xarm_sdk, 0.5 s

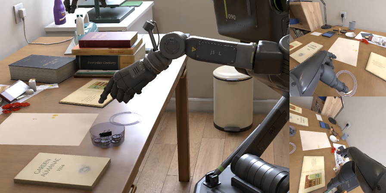R 547 -236 1038, 0 0 -100, 100 0 0, 96, tips 15 -12 123, 21 106 124, 4 106 125, -13 107 122, -28 104 102. L 619 66 836, -2 -57 -82, -100 4 -1, 72, tips 15 12 123, 15 -106 124, 6 -43 74, -10 -41 66, -21 -39 60. Camera 1223 1179 1306, -49 -80 -35, -84 54 -6
right.set_servo_cartesian([546.9, -236.1, 1038.2, -179.9, -0.1, 90.0])
right.set_gripper_position(850)
right.move_thumb(14.9, -11.9, 123.1)
right.move_index(21.1, 105.6, 124.2)
right.move_middle(3.9, 106.2, 125.3)
right.move_ring(-12.6, 106.7, 121.6)
right.move_little(-28.2, 104.3, 102.2)
left.set_servo_cartesian([618.6, 65.7, 836.1, -179.3, -35.0, -92.8])
left.set_gripper_position(636)
left.move_thumb(15.2, 12.1, 122.9)
left.move_index(14.9, -105.9, 123.5)
left.move_middle(6.0, -43.5, 74.1)
left.move_ring(-9.7, -40.6, 66.1)
left.move_little(-21.4, -38.6, 59.9)

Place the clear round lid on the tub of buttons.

right.set_servo_cartesian([547.0, -236.0, 1038.1, -179.8, -0.1, 89.9])
left.set_servo_cartesian([597.0, 49.5, 809.4, -180.0, -38.2, -90.1])
left.set_gripper_position(637)
left.move_thumb(15.1, 12.2, 122.9)
left.move_index(14.9, -106.1, 123.9)
left.move_middle(5.7, -43.8, 74.0)
left.move_little(-21.2, -38.6, 60.0)
